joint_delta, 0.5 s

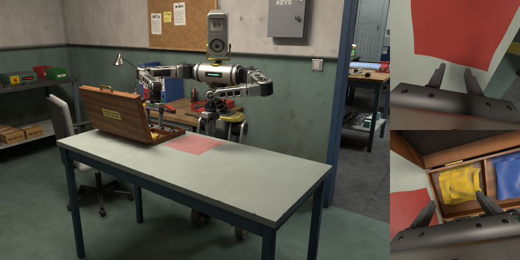R joints 91 50 -99 106 81 -78 66, 461 -221 111, 14 -3 -99, -16 -99 0, 94. L joints 86 39 -96 106 84 -83 -32, 422 136 94, 0 0 -100, -99 16 0, 44. Torso joints 457. Base. Camera 2037 950 680, -83 -47 -30, -49 87 -1

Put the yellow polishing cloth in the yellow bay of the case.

R477557494495451551453462 L500500500500500500500510 B500500500
